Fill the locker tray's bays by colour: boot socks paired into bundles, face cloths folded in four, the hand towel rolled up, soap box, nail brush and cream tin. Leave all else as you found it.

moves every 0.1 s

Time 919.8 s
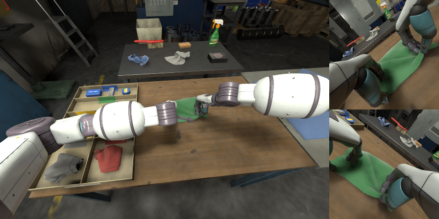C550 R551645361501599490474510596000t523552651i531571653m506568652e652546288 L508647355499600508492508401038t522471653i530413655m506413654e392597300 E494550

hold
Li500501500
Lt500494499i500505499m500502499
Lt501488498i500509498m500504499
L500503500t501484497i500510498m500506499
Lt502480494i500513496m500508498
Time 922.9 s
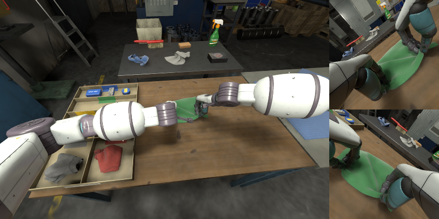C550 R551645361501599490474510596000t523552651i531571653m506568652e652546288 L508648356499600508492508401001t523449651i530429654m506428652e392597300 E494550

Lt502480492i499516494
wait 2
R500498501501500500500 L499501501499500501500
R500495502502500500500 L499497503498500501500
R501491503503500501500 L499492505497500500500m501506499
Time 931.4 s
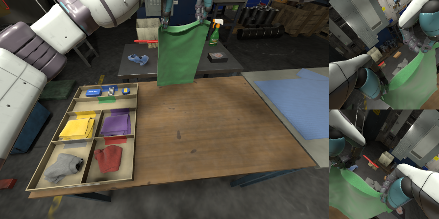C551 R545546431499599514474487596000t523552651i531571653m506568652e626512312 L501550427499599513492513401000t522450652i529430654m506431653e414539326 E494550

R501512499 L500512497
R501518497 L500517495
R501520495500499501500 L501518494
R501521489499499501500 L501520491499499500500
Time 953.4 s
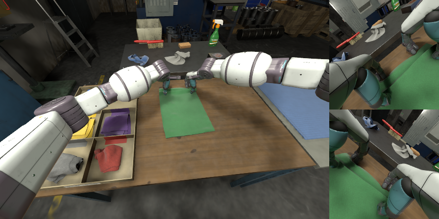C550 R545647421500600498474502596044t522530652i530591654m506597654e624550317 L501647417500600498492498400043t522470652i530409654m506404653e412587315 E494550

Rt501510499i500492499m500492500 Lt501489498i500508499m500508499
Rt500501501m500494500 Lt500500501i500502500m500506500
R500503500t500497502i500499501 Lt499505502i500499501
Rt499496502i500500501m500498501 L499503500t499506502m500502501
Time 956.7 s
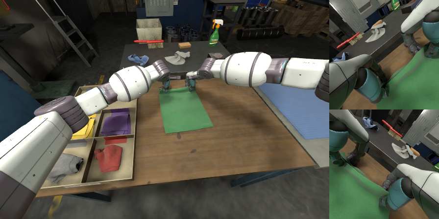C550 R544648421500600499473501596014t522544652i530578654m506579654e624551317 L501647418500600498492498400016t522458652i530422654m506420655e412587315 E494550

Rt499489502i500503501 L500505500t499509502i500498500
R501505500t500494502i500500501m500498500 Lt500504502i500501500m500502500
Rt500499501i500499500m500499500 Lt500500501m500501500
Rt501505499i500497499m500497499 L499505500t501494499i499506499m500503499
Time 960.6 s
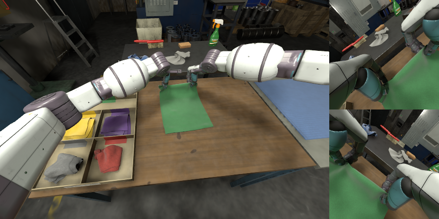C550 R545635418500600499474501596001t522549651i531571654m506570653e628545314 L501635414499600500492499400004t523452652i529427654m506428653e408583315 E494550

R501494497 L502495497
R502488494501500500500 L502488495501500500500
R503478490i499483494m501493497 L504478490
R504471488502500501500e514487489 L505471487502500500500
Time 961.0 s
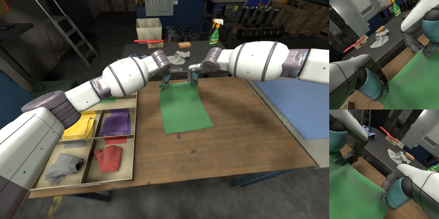C551 R545631415500600500473500596001t522550652i531572654m506570653e631543312 L502631412500600500492500400004t523452652i529427654m506428653e407581315 E494550

R504466488e514484488 L505467488e494487502
R504466491501500500500t502524490i498483493m500493497e512485489 L504466491501500500500e496485504
R503464495501500500500e509485491 L505462494501500500500e498482505
R503465496501500500500e508486492 L505463494501500500500e499484506
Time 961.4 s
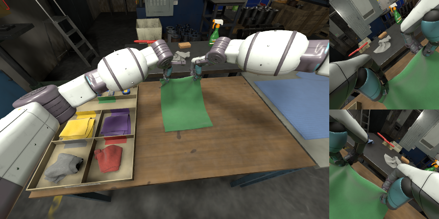C550 R547617412500600503474497596001t522549652i530571654m506570653e636537308 L504617408500600503491503400004t523452651i529427654m506428653e405576317 E494550

R503460498502500500500e508485492 L505458498502500500500e501481507
R503455499502500500500e507484492 L505455499502500500500e503479508
R503452500502500500500e506483493 L505453501502500500500e504477508
R503451502502500500500e505483493 L505452501503500501500e505476508
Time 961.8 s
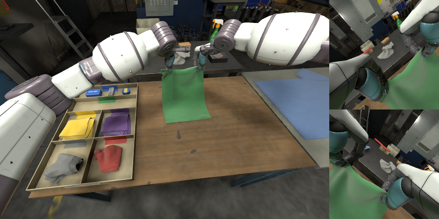C550 R548599412500600506474494596001t522549652i529571654m506570653e639531304 L506599408500600506492506401004t523452651i529427654m506428653e405568319 E494550

R504451503503500500500e504484494 L505451502503500501500e506476508
R505453504503500500500e504484494 L505453503503500500500e506476508
R507456505e503485495 L504455505502500500500m500507497e507476508
R507457507502500501500e501486497 L504456507502500500500e509476508
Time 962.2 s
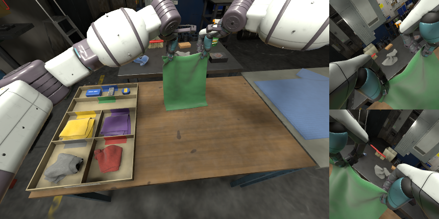C550 R550580413499599510474490596001t522549652i529571654m506570653e640525302 L507580409500599510492510401003t523452651i529427654m506428653e407558322 E494550

R506457513e497486501 L503455514e512474508
R504458519502500500500e492486506 L503456520502500500500e514473508
R502461524e488486510 L501460523
R500467524501500500500e487488511 L500468522502500501500
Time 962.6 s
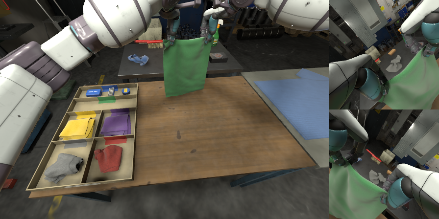C550 R552563420499599512473488596001t522549652i529571654m506570653e638519304 L509563416499599512492512401003t523452651i529427654m505428653e413548326 E494550

R500475522502500500500 L499476521
R498484518 L500483518502500500500
R499492515 L499491516
R498493514 L498494515
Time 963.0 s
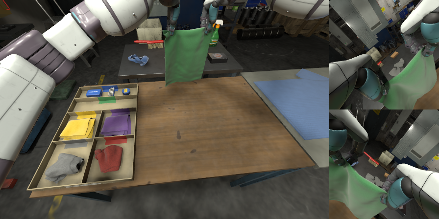C550 R551556428499599514473487595001t522549652i529571654m506570654e633518308 L508556424499599513492513401003t523451651i529427654m505428653e417543327 E494550

R498498509 L498498509
R499503503 L500503503
R500509498 L501509498
R500514494 L502515495
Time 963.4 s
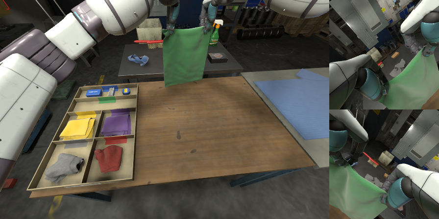C551 R551557430499599514473486595001t522549652i529571654m506570654e632518309 L508557426499599514492514401003t523451651i529427654m505428653e418544327 E494550

R501519492 L501518492
R502520490e509504493 L500520489
R503520486499500500500 L501521484499500500500
R502520480498500500500 L502522479498500500500e490513497
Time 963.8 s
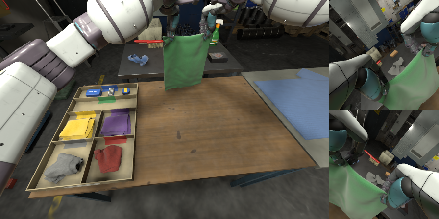C551 R552564426499599514473487595001t522549652i529571654m506570654e635519306 L508564421499599514492514401003t523451651i529427654m505428653e415549326 E494550

R503521475498500500500 L503521475498500500500e489511495
R504524472497500500500 L503523473497500500500e489513495
R505527471 L503526471e489517494
R504531471497500500500 L502529471497500500500e489519493
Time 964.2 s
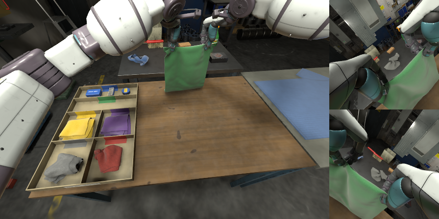C550 R553574415499599511474489596001t522549652i529571654m506570653e641523301 L509573411499599511492511401003t523452651i529427654m505428653e410554324 E494550

R503531470 L501530470497500500500e488519492
R501533469498500500500 L500530469497500500500e488519492
R501536466497500500500 L501533467e488521492
R500534465497500500500 L504534466497500500500e491521492
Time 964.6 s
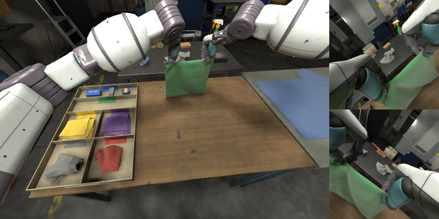C551 R554587402499600508474492596001t522549652i529571654m506570653e647528295 L510586398499600509492509401003t523452651i529427654m505429653e406563321 E494550

R500534464 L504536467e492521491
R501535464498500500500 L505536467497500500500e493522491
R502536464497499500500 L504537466497500499500e493522491
R503535464497500499500 L504538466
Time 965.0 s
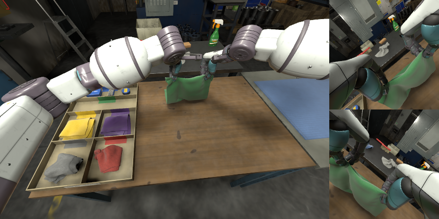C550 R554601387499600506474494596001t522549652i529571654m506570653e652533288 L512600384500600506492505400003t523452651i529427654m505429653e402572317 E494550

R504533465497500499500 L504537465497500500500
R504534465497500500500 L505536464497500500500
R504536465497500500500 L505536463497500500500e497521490
R504537464497500500500 L505535464497500500500e498520490
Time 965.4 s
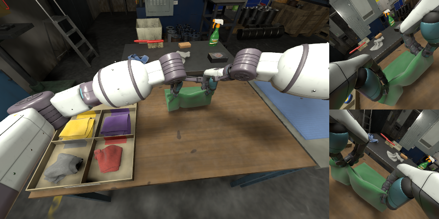C551 R556615373500600502474498596001t522549652i529571654m506570653e656538281 L513615369501600503492503400003t523452651i529427654m505429653e400581312 E494550

R504535465497500500500 L504533466497500500500e498519490
R504533466497500500500 L503532467497500500500e499519489
R503530468497500500500 L503530468497500500500e499518490
R502527471497500500500 L503525470497500500500e499516491
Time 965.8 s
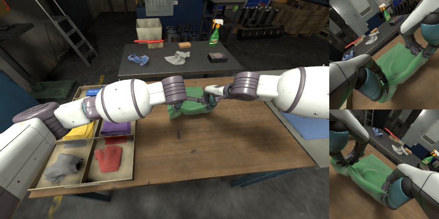C551 R557629359500600499474501597001t522549652i529571654m506570653e659542276 L515628356501600499492499400003t523452651i529427654m505429653e399589308 E494550

R503523475497500500500 L503521475497500500500
R504518479497500500500 L502515479497500500500
R504513483497500499500 L502513483497500500500
R502510486 L502511485497500500500
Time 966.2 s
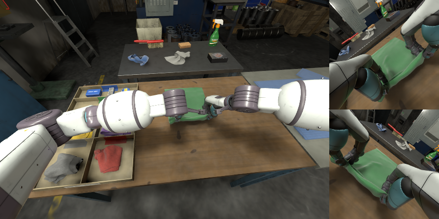C550 R558636350500600495474505596001t522549652i529571654m506570653e661544272 L516635346501600495492496400003t523452652i529427654m505429653e399594305 E494550

R501506489498499500500 L502509489
R501504492 L501506493498500500500
R501501496499500500500 L501502497
hold
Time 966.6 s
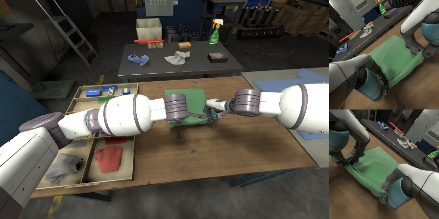C550 R559638347500600494473506596001t522549652i529571654m506570653e662545271 L516638343501600493492493401003t523452652i529427654m505429653e399596304 E494550

L500500500
hold
hold
R500501502497500500500 L499501501497500500500
R500502505493500499500e495494512 L499501503494500499500
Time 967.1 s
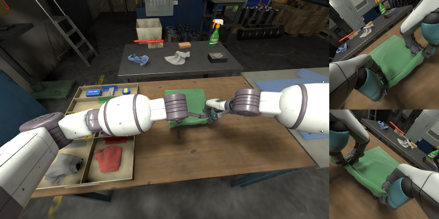C550 R559638347501600492473508596001t522549652i529571654m506570653e661545271 L516638343501600492492492401003t523452652i529427654m505429653e399596304 E494550

R499503508489500499500e491493519 L498503506490501499500
R498503510487500498500e489493523 L497504508487501499500
R499504510485500498500e487495525 L497506509485500499500t501477491
R499503511485500498500e485495526 L498504510485500498500e504497504
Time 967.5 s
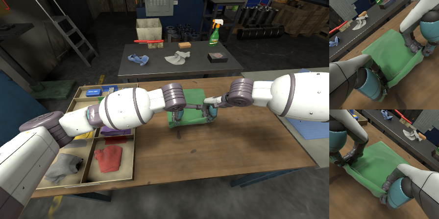C551 R559640349503597475474524593001t522549652i529571654m506569653e657542280 L515639345502597475491476403003t523453652i529428654m505429653e400596305 E494550

R499503510484500498500e484495526 L499503510485500498500e505496505
R499502511484500499500 L498502511485500498500m501506498
R499503512484500499500 L498504511484500498500
R499504513485500498500 L498504511485500498500m501506498
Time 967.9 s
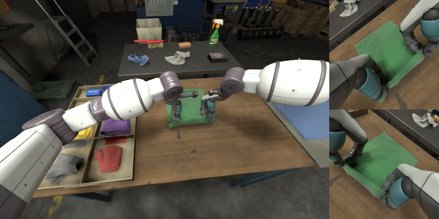C550 R559640353504589455474545586001t522549652i529571654m506569653e651541290 L515641348504589455490456411003t523453652i529428654m506430653e403595307 E494550

R499505512488500498500 L499504511487500499500
R499505511490500499500 L498505510490500499500t501475490i500517494
R499504510491500499500 L498505510491500499500
R498504510491500499500 L499506509492500499500i500517494m500506498
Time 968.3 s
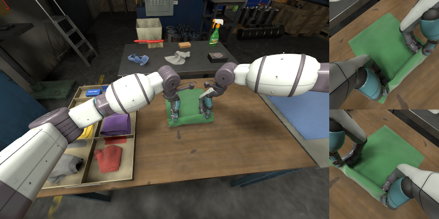C551 R558642356505581441475558577001t522549652i529571654m506569653e644542298 L514642352505581441489442419003t523454653i529429654m506431653e406595308 E494550

R498505511492500499500e484501518 L499506510492499499500
R499506511492500499500e484501517 L499505511492500499500i500517494
R499505509494500499500 L500503509493500500500t501473489i500517493
R500503505495500499500 L500502506495500500500i500517493
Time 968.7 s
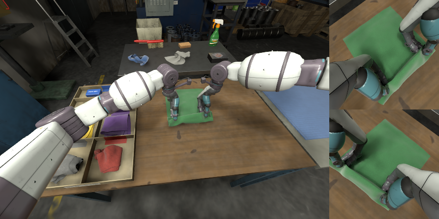C551 R558644360506574433476567570001t522549652i529570654m506569653e638543305 L514644355506574433489433426003t523454653i529430654m506432653e411595310 E494550

R500502502 Lm500506498
hold
hold
L500500500i500517493
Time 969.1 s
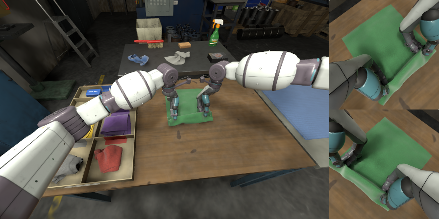C550 R557644361507572431476568569001t522548652i529570654m506569653e637544306 L514644356507572431489432428003t523455653i529430654m505433653e411595310 E494550

Lt502472489
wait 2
R500500501503500501500t502520492i500487495m500495498 L500500501503500500500t501478492i501514495m501503498
R500499503507500501500t502518494i500488496m500496499 L500499502507500500500t500480493i501512496m501502499
R501498504511500501500t501513495i500491497m500498499 L500498502511500501500t500485495i500509497m501501499
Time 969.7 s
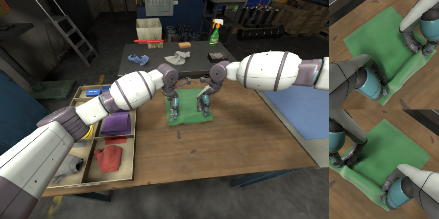C551 R557644361506575434476565572001t522548652i530571654m506569653e638543305 L514644356506575434489435425003t524455653i530430654m506432653e410595310 E494550

R500497504514500501500t500503499i500497499m500502500 L500497502514500502500t498494498i500503499m500498501
R500498503516500502500t500493500i500505500m500507501 L501497503516500502500t498504500i500495500m500493501e488495498
R500498502517500502500t500495501i500502501m500503502 L501498502516500502500t497502500i500498500m500496501e488495498
R500498500517500502500t500491501i500506501m500505501 L501498501517500501500t498505500i500496500m500494501
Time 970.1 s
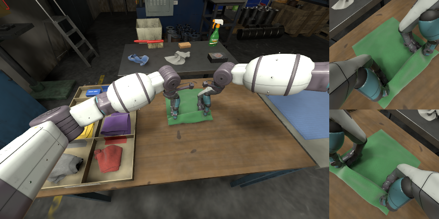C550 R557644364505587451475548584010t522544653i530574654m506574654e644542299 L514644358504587452491452413011t522457653i530426654m506426654e406594309 E494550

R500497498517500502500t500495501i500503500m500502500 L500498499517500501500t498503500i500498500m500498500
R500495496517500502500t500494500i500505500m500505500e517499478 L500496497517500501500t499506500i500496500m500496500
R500494496517500502500t500499500i500501500m500501500e516499478 L500494496516500502500t500501500i500499500m500499500
R501493496517500502500t500497500i500503500m500503500e515501478 L500493496516500502500t501503500i500496500m500496500
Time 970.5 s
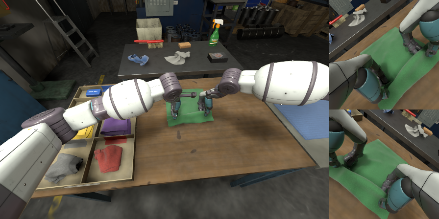C551 R557643364503596473474526593020t521537653i530578655m506578655e651542290 L514643359503596473491474404019t520462653i530423655m506423654e402594307 E494550

R501494496516500502500t500499500i500501500 L500493496516500502500t501501500i500498500m500499500
R501493492514500502500t500496500i500504500m500505500 L501494492514500501500t500505500i500495500m500496500
R501492489512500501500t500499500i500501500m500501500 L502492489512500501500t500502500i500499500m500499500
R502494485511500501500t500496500i500504500m500504500 L502494485511500501500t500504500i500496500m500496500
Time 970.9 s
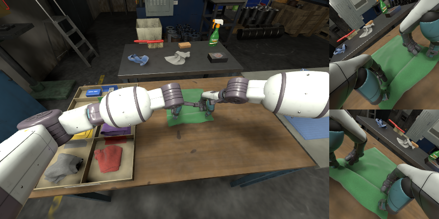C551 R558640362501600493473507596026t521535653i530581655m506582655e656544281 L514640357501600493492493401026t521465653i530419655m506419654e399594305 E494550

R502497484512500501500t500499500i500501500m500501500 L503497484512500502500t500501500i500499500m500498500e498503498
R503501482513500501500t500496500i500504500m500504500 L502500483513500502500t500504500i500496500m500495500e498504497
R503502483513500502500t500499500i500501500m500501500 L502502484513500502500t500501500i500499500m500499500e499506496
R502504485511500502500t500496500i500504500m500504500 L502504486511500501500t500504500i500496500m500496500e500507495
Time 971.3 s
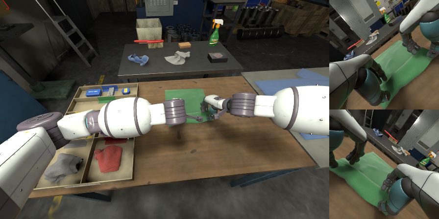C551 R558639356499599511473489596032t521532653i530584655m506585655e661547272 L515639351499599511492511401032t521468653i530416655m506415654e398596304 E494550

R500504489508500501500t500493500i500506500m500506500 L502505490508500501500t500507500i500494500m500494500
R499503494505500500500t500490500i500510500m500509500 L501503495t500510500i500490500m500491500
Rt500492500m500508500 L500502498t501508500m500492500
L500500500500500500500
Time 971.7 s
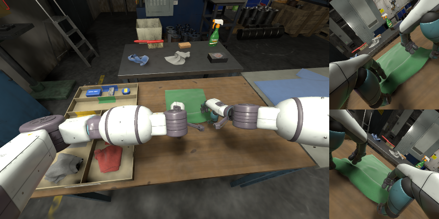C550 R558640353498598519474481595050t521523653i530593655m506593655e662549268 L516640348499598518492518402050t521477653i530407655m506407655e398598303 E494550

Lt500502500
L500500500t500501500
hold
hold
R500503501 L500503500
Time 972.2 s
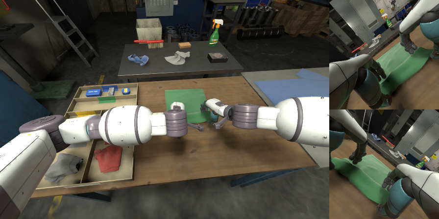C550 R558640353498598519474481595053t521522653i530595655m505595655e662549269 L515640348499598518492518402053t521479653i530405655m506405655e398598303 E494550

R500505502499500500500t500499500i500501500 L499505500t500501500i500499500
R499508503 L499508500
R499508503499500500500 L499509500499500500500
R500509503499500500500 L499510500
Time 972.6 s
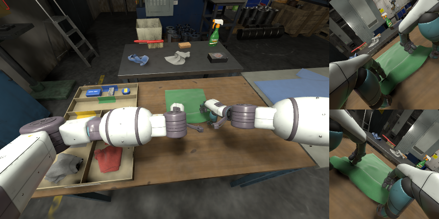C550 R558642354498598518474482595054t521521653i530595655m505595655e662550270 L515643348499598518492518402054t521479653i530405655m506405655e398599302 E494550

R500508502499500500500i500499500 L499508500498500500500i500501500
R500507501498500500500 L499506500
R500506501 L499504501499500500500
R500504501499500500500 L498504501499500500500
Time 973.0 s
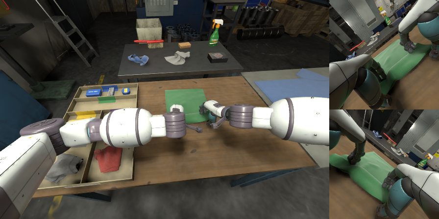C550 R558645355498599516474484595053t521521653i530595655m505595655e661550272 L515645348498599516491516402054t521479653i530405655m506405654e398600301 E494550

R500504501 L499503501
L499502501
R500501500
hold
Rt501500500i499500500 L500501500
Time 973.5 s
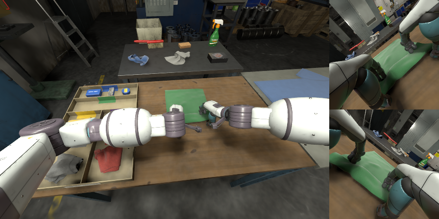C550 R558646355498599515473485595053t521521653i530595655m506595655e661551272 L514646349499599516491515402054t521479653i530405655m506405654e397600301 E494550

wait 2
Rm501500500
Rt500503500i500497500m500497500 Lt500497500i500504500m500503500
R499501501t500505500i500496500m500498500 L501502500t500494500m500502500
R499502501t501512499i500492499m500496499 Lt500499500i500501500m500501500
Rt502521496i500486497m500493498 L501502501t500497500i500504500m500503500
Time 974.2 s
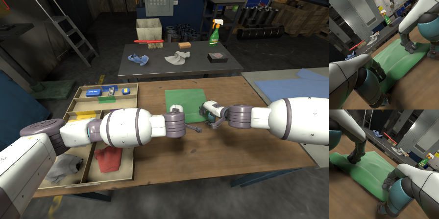C550 R558647355498599515473485595040t522529653i529589654m506591654e660551272 L515646349499599516492515402049t521476653i530406655m506407654e398601301 E494550

R500502501t502520495i500486497m500492498 L501502501t500496500i500505500m500505500
Rt501521494i500485496m500490498 L501502501m500505500
R500501501t501515496i500488497m500492499 L501503501t500496500i500506500m500505500
R500501501i500491498m500493499 Lt500496500i500506500m500505500e501498502
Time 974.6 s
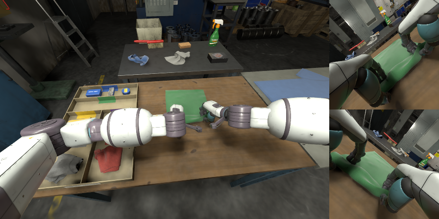C550 R558647356498599516474485595006t524551647i529576651m506580652e660551273 L515646349499599516492516402040t521472653i530410655m506413654e398601301 E494550

R500502501501500500500t500507499i500491499m500494500 L500503501501499500500t500496500i500506500m500505500
R500502502502500500500 Lt500496500i500507500m500505500
R500501502503500500500t500509498i500489498m500495500 L499503502502500501500t500496500i500507500m500505500
R500502502t500508498m500495500 L500503503503500501500t500495500i500507500
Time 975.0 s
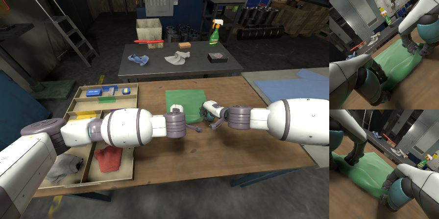C550 R557646356498598519473482595003t524551649i530574653m506575652e660552273 L515646350498598518492518402030t522468653i530417655m506420654e398600301 E494550

R500502502502500500500t500510497i500488497m500495500 L500503503503500501500t500495500i500508499m500505500
R500502503502500500500 L499504502503500500500t500495500
R500502503503500500500t501514495i500486495m500494498e499500501 L499504502503500500500t500495500i500507499m500505500
R501502503504500500500e500500501 L500504502504500501500t500495500
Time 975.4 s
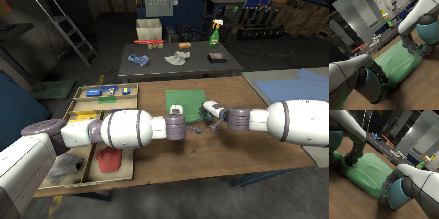C550 R557647358498598522473478594001t524551650i530573654m506572652e660553273 L515647351498598522492521403018t522463654i530424655m506425655e398601301 E494550

R501502503504500500500t501516494i499485494 L500504503505500501500t500495500i500505500m500505500
R500503502505500501500i499484495m501495499 L500504502505500501500t500494500i500504500
R500501503506500501500t500516494 L499503504506500501500t500495500i500505500m500505500
R501502501506500500500t501517494i499483494 L499502502506500501500t500494500i500506500m500505500e500499499
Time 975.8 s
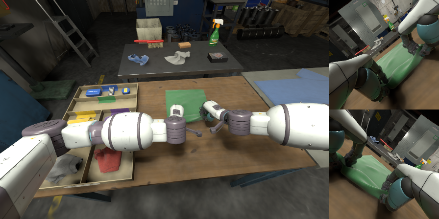C550 R557646358497596529474471592001t524551650i530573654m506570653e661553272 L515646351497596528492528404008t522457654i530428655m506430655e398601301 E494550

R501501501504500500500t501518493i499483493m500495498 L499502501505500501500t500494500i500506500m500505500
Lt500494499i499508499m500506499
R500502501501500500500t501518493i500482494m500494498 Lt499498499i499509499m500507499
Li500504499m500507499
